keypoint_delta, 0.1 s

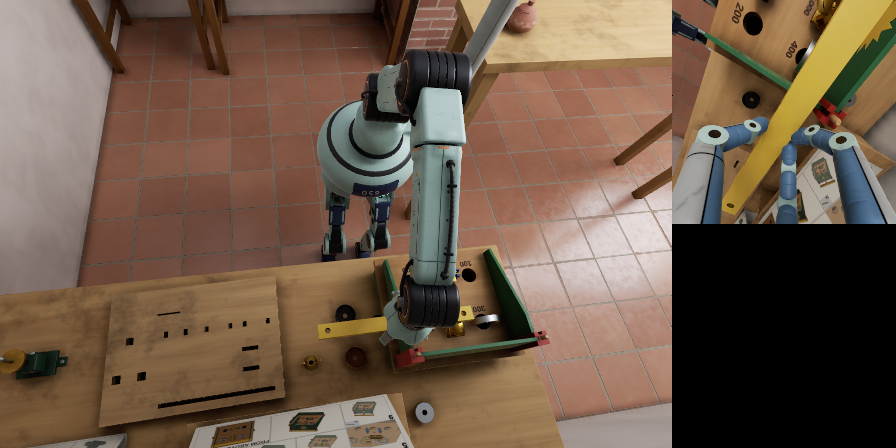R 190 802 148, 4 100 4, 14 4 -99, 23, tips 0 -28 146, 8 13 142, -9 13 142. Base. Camera 1870, 6 90 43, 100 -7 0

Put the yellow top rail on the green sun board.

R552490488501501487497500517t500520492i493488494m506488494 B500500500
